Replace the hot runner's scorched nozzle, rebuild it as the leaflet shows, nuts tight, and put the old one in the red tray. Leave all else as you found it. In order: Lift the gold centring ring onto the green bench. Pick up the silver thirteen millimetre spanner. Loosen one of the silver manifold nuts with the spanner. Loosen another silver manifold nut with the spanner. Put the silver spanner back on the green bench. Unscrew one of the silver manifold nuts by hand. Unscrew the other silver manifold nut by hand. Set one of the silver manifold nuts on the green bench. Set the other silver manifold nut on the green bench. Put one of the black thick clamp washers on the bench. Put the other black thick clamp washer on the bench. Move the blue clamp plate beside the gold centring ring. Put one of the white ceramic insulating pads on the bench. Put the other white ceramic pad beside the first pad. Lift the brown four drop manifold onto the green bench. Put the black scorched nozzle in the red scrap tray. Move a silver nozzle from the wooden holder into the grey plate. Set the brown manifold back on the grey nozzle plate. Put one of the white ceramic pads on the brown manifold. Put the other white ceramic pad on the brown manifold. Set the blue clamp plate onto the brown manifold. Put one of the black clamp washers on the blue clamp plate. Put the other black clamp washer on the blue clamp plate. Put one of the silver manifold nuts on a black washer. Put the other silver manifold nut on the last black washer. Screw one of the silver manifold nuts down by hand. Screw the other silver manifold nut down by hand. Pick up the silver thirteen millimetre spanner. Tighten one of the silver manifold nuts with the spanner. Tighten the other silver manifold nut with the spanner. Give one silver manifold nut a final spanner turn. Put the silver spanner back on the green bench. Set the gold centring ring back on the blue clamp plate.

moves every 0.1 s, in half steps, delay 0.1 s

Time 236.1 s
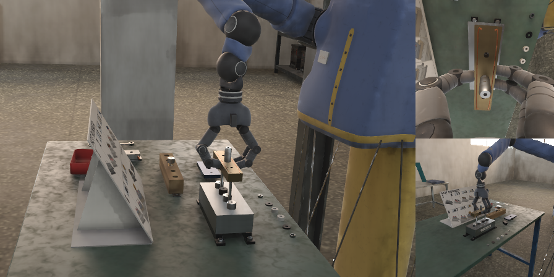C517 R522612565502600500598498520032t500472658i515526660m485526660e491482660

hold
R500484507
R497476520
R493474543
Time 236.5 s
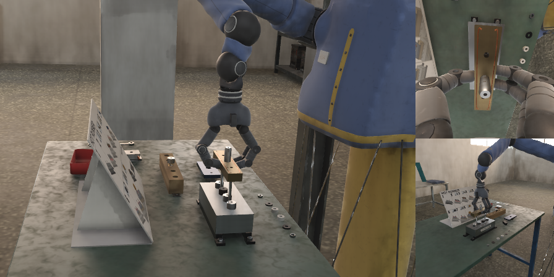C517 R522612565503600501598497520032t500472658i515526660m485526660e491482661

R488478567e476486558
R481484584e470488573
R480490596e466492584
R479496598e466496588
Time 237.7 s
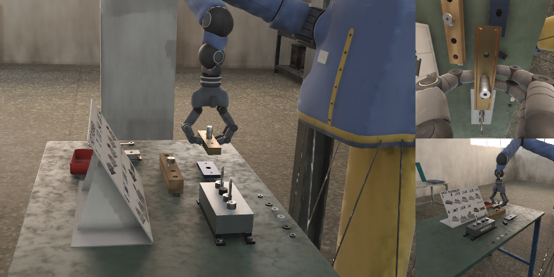C517 R511613617503600500598497520032t500472658i515526660m485526660e476479711

R480512593e491514594
R478514594e495516596
R481514594e499518598
R480516593e502518602
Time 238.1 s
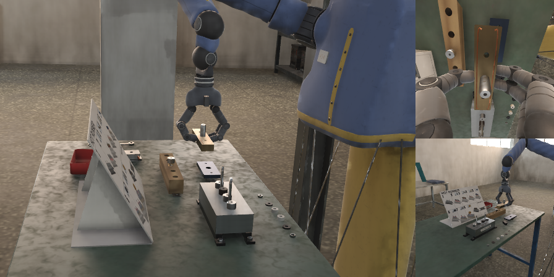C517 R506618640503600499598497520032t500472658i515526660m485526660e474482731

R481518594500500500500e506524604
R480520593e509524601
R482522592e514524598
R482524589e515528596
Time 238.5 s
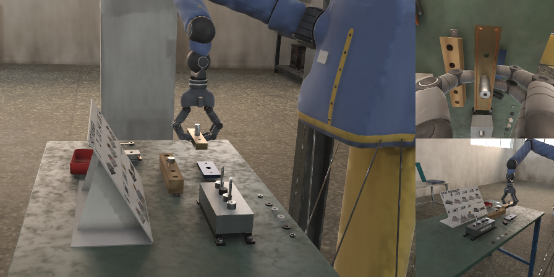C517 R502624660503600499598497520032t500472658i515526660m485526660e475486753

R482528589
R481532587500500500500e519572611
R482538586e522596619
R485546579e525596609
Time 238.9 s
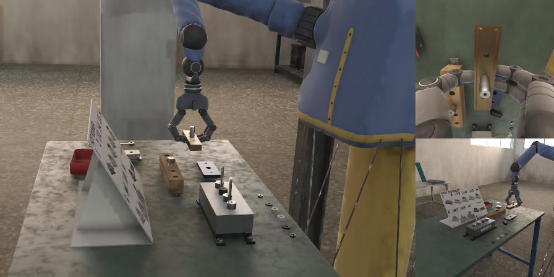C517 R497632679503600499598497520032t500472658i515526660m485526660e479496774

R486552568e525572579
R491552547e517548550
R497544525e508532524
R502532509e502530513
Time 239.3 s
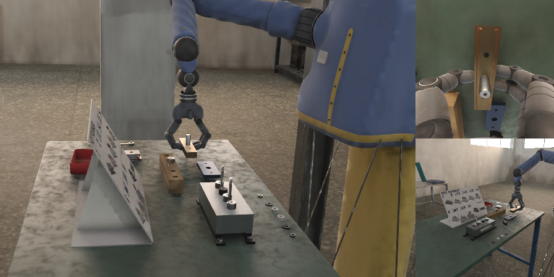C517 R494644693504600498598497520032t500472658i515526660m485526660e483512791

R501518502e502528513
R503504500e504520512
hold
hold
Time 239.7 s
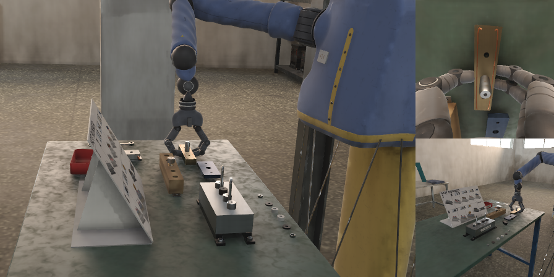C517 R494650695503600499598497520032t500472658i515526660m485526660e483517792

R503502500t500509497i500492497m500492497
Rt500499500i500499500m500499500
R503502500t500498500i500501500m500501500
Rt500498500i500503500m500503500
Rt500497500i500504500m500504500
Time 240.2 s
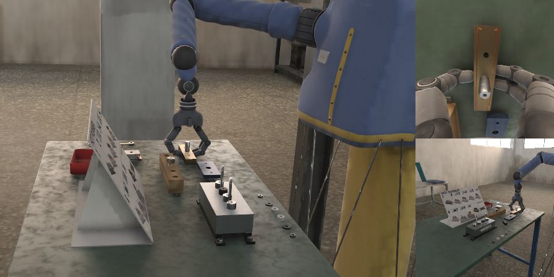C517 R494650695503600499598497520035t500470658i515527660m485527660e483517792

Rt500493502i500508501m500508501
Rt500493502i500508501
Rt500493502i500507501m500504500
hold
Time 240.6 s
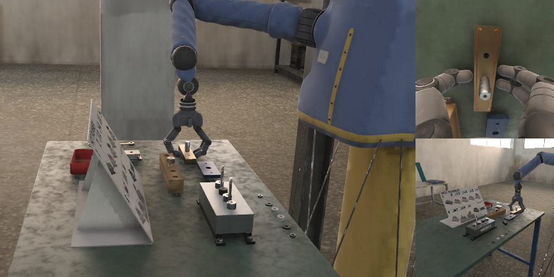C517 R494650695503600499598497520048t500465659i515535661m485535661e483517792

Rt500496502
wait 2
R502490499t500497502i500499500
R502478499i500498500
R502468499t500501500
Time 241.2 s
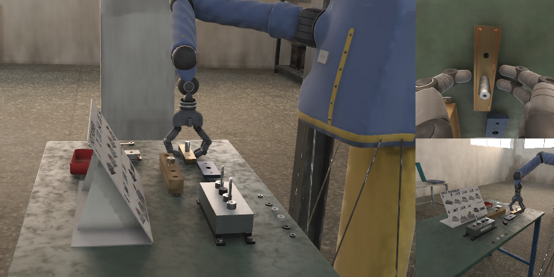C517 R494650695503600499598497520052t500461660i515537661m485535661e483517792

R503462498t500503499
R503456498t500503498
R504452495t500505498i500495499m500495499
R509442473502500499500t500505498e496464481
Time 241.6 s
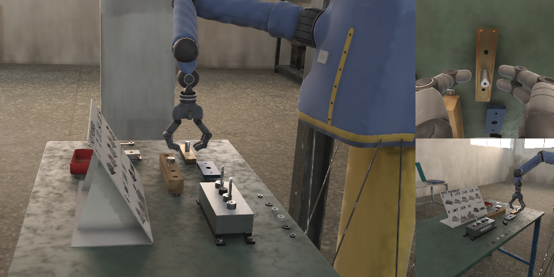C517 R494642695503600498598497520050t500463660i515536661m485535661e484513794

R515430444t500504499i500495499e483450450
R522424416502500499500i500495500m500495500e473448425
R527424399502500496500t500506500i500495500m500495500e469452406
R528428391t500501500i500499500m500501500e470450395
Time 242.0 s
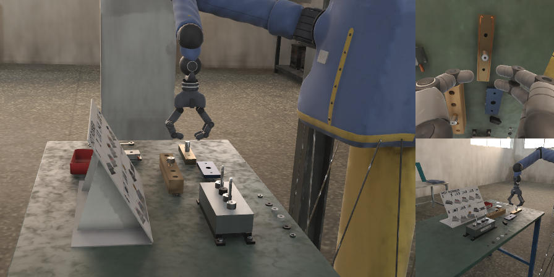C517 R496629685503600499598497520040t500468658i515530660m485530660e481504784

R530432387t500505499i500497499m500497499e474452389
R532438386500500497500t500501500i500498500m500498500e480456390
R529438383t500503499i500496499m500496499e485456391
R530442380500500497500t500508497i500492497m500492497e489464386
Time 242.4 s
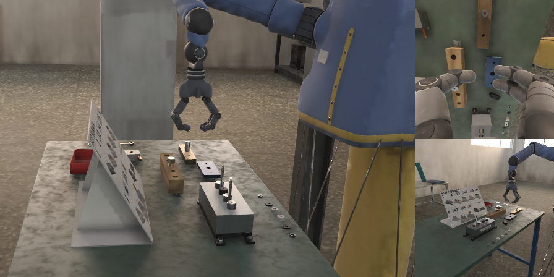C517 R501615662505600500598495520032t500472658i515526660m485527660e475493760

R531448381t500501500i500499500m500499500e494468389
R531452379500500497500t500498502i500502502e497472387
R531454379i500504502m500504502e502476390
R531460379500500497500m500502501e507480387
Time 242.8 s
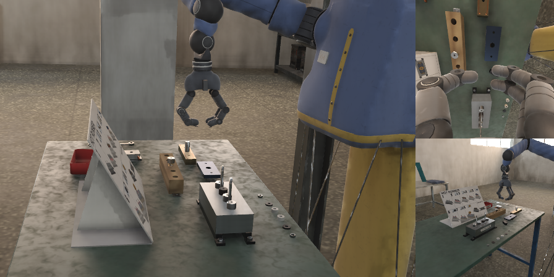C517 R507605637507600501598493520026t500475658i515523659m485524659e473484734

R533466377e512484386
R533474375499500498500e515492384
R533484375499500498500e518500384
R532496373499500498500e521510382
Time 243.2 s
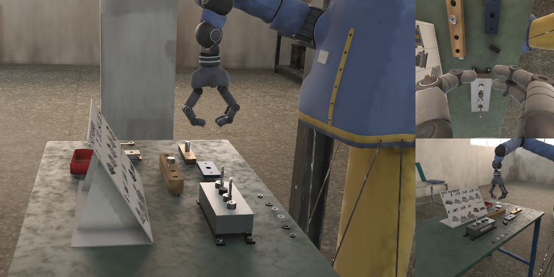C517 R513598611508600502598492520030t500473659i515525660m485525660e476480708

R530510374499500498500e524518382
R529534383
R528558394499500498500
R521586419
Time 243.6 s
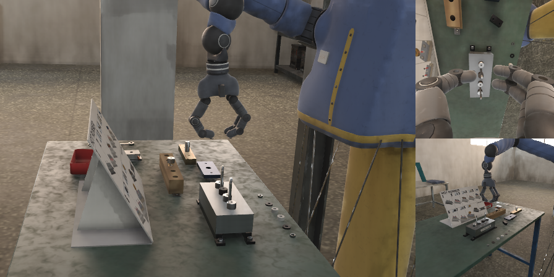C517 R518600584510599503598490520030t500473659i515525660m485525660e481483682

R515602444e507570432
R510594470
R504568489
R502538499
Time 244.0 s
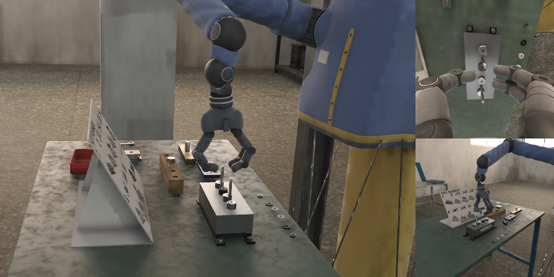C517 R522619571511599503597488519030t500473659i515525660m485525660e483495666

hold
hold
hold
R502510499
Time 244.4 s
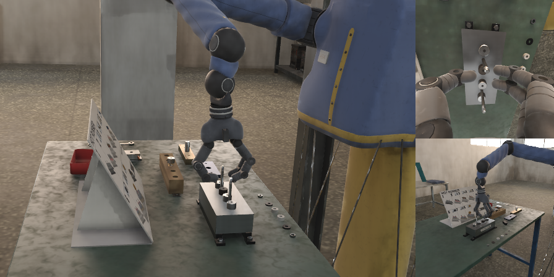C517 R522624570511599502597489520030t500473659i515525660m485525660e482499666

R500522500
R501532502
R502532499
R504528499
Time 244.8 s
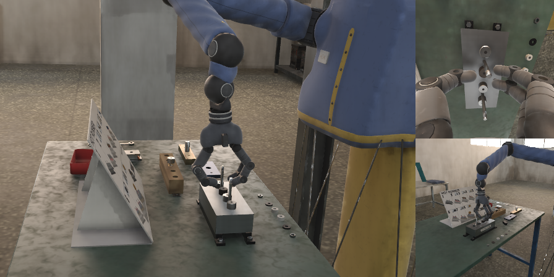C517 R521627571511599502597489520030t500473659i515525660m485525660e482502665

R504518499
R502506499
R502500499
hold
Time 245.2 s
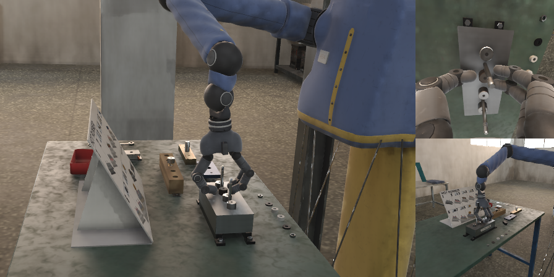C517 R522632571511599502597489520030t500473659i515525660m485525660e481505664

Rt500506500i500496500m500496500
Ri500495500m500495500
Rt500506500i500495500
Ri500495500m500495500
Rt500498500i500495500m500495500
